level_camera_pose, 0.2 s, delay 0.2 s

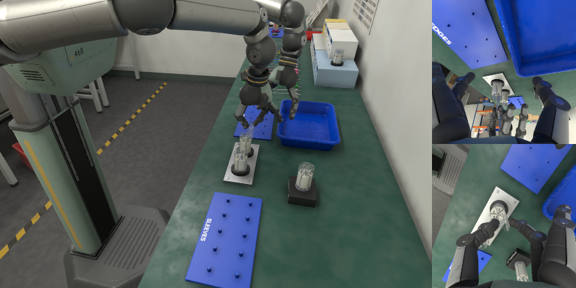R 96 442 731, -5 99 16, 92 -2 38, 14, tips 0 -17 145, 23 93 137, 0 14 147, -23 90 138. L 191 462 846, -23 93 -30, 80 0 -60, 105, tips 0 62 145, 23 -102 129, 0 -61 147, -23 -102 129. Base. Camera 568, -2 58 81, 100 3 0
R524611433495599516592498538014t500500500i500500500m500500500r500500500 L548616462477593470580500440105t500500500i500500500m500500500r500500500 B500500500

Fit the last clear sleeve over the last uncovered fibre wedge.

R523610433499599514592496538000t500504499i500504498m500494498 L548616462477593470580500440106m500499500
